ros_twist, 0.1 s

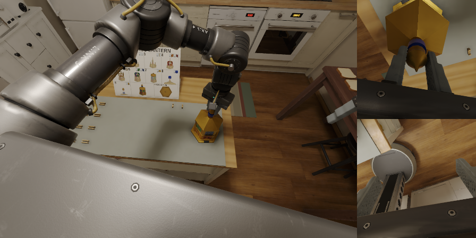R 403 -378 433, 0 0 -100, 0 -100 0, 110. L 501 -35 227, 0 0 -100, 40 92 0, 28. Base. Head 15 59. Camera 116 17 752, 49 13 -86, 26 -97 0

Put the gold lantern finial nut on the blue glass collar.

right_twist: {linear: {x: 0.000, y: 0.000, z: 0.000}, angular: {x: 0.00, y: 0.00, z: 0.00}}
right_gripper: {position: 0.110}
left_twist: {linear: {x: 0.002, y: 0.000, z: -0.005}, angular: {x: 0.00, y: 0.00, z: 0.00}}
left_gripper: {position: 0.000}
cmd_vel: {linear: {x: 0.000, y: 0.000}, angular: {z: 0.00}}
head: {pan: 0.00, tilt: 0.00}
